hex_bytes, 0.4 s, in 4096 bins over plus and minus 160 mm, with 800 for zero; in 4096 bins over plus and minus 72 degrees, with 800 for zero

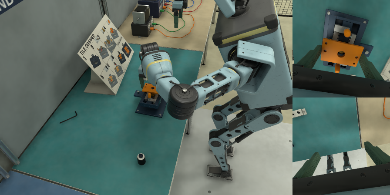R 137 624 1226, 0 100 0, 30 0 96, 110. L -24 769 842, 0 100 0, -95 0 30, 92. Base. Camera 880, -5 70 71, 100 7 0

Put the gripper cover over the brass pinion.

80080080080080080000080B80983580080080041E800800800
